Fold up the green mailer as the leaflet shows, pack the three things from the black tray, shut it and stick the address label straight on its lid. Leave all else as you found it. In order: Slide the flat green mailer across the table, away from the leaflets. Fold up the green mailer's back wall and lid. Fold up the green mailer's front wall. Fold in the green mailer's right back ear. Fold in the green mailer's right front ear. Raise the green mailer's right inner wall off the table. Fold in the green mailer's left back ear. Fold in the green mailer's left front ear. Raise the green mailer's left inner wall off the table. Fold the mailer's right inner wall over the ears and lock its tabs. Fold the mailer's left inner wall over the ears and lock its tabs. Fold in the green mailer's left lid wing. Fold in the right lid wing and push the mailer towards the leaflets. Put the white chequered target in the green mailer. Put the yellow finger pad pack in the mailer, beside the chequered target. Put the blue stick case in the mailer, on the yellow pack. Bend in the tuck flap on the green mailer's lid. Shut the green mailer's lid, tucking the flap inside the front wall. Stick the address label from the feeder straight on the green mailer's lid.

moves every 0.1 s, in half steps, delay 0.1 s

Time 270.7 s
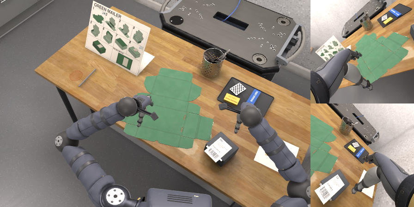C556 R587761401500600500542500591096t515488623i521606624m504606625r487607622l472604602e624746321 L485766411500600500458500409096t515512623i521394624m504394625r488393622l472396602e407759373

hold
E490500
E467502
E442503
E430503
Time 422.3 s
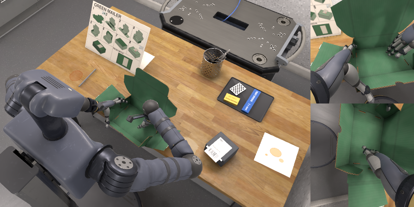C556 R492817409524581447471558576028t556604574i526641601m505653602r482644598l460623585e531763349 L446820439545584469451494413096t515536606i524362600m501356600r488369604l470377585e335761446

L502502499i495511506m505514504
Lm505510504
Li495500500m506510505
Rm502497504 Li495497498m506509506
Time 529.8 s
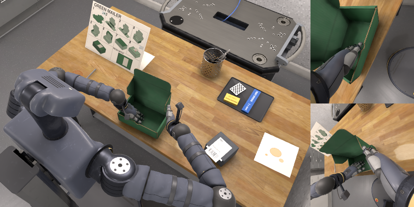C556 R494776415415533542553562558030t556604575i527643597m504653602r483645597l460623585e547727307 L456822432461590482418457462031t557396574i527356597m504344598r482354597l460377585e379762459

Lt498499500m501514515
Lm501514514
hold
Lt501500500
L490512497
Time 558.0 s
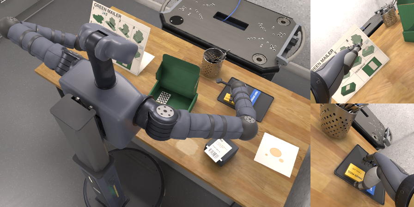C556 R604817472500600500549500587071t515504624i521590625m504590625r488589622l473590609e582737378 L435789522520597516425526439029t555396574i527356597m504347602r482355598l460377586e341707481

R500540500t500509500i500493500m500495500
R500524500t500501500i500497500
Rt500503500i500498500m500499500
Rt501500500i500501500m500498500l500502499
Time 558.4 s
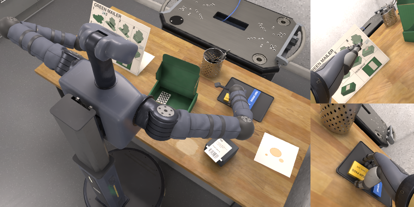C556 R604825473500600500549500587065t515508624i521586625m504588625r488587622l473586610e580741380 L435789522520597516425526439029t555396574i527356597m504347602r482355598l460377586e341707481

Ri500501500
Rt500504500i500496500m500496500r500496500l499501499
Rt500505500m500495500r500495500l499501499
Ri500495500m500495500r500495500l499502499
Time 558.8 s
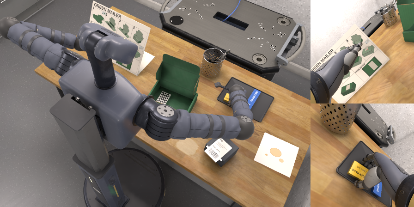C556 R604825472500600500549500587062t515508624i521584625m504585625r488585622l473584611e580741380 L435789522520597516425526439029t555396574i527356597m504347602r482355598l460377586e341707481

R502506499500500500500t500505500i500495500m500495500r500495500l499503498
Rt500505500i500495500m500495500r500495500l499503498
Rt500506500i500495500m500495500r500495500l499503498
Rt500501500i500495500m500495500r500495500l499508498
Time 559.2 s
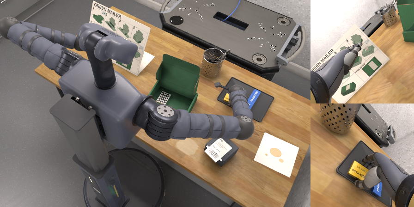C556 R604825472500600500549501587055t515509624i521578625m504578625r488578622l473583611e580741380 L435789522521597516425526439029t555396574i527356597m504347602r482355598l460377586e341707481

Ri500495500m500495500r500495500
Ri500495500m500495500r500495500
Ri500495500m500495500r500495500
R499506498i500495500m500495500r500495500
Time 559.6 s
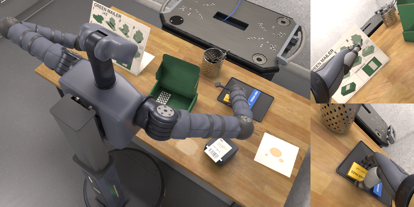C556 R604825473500600500549500587049t515508624i521572626m504572625r488572622l472590609e580741380 L435789522520597516425526439029t555396574i527356597m504347602r482355598l460377586e341707481

Ri500499500m500495500r500495500
Rt501508500i500498499m500500499r500499500
Rt501515500i500495499m500499499r500498499
Rt502521498i500492498m500498498r500497499l500499500
Rt502519498m500496499r500497499
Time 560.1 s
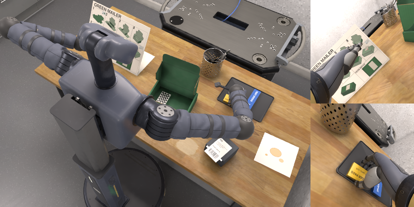C556 R604825473500600500549500587047t514509624i521570625m504571625r488570622l472590609e580741380 L435789522520597516425526439029t555396574i527356597m504347602r482355598l460377586e341707481

Rt501519498i499491498m500495499
Rl500498500
Rm500496499
hold
R500504500l500499500
R500494500
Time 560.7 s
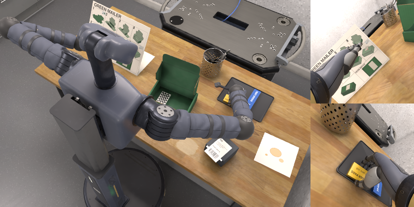C556 R604825472500600500549501587045t515510624i521570625m504570625r487569622l472587609e580741380 L435789522520597516425526439029t555396574i527356597m504347602r482355598l460377586e341707481

R500478500e505484494
R496442498l500499500e512466482
R485412493
R467404485499502498500
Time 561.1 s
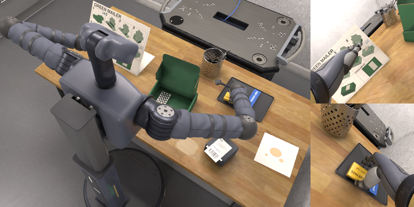C556 R603817472500600500549500587045t515510624i521570625m504570625r487569622l472586609e581738378 L435789523520597516425526439029t555396574i527356597m504347602r482355598l460377586e341707481

R450412479499504498500
R437424474499504498500i500491498l500499500
R427430471497504500500
R419434467497504500500
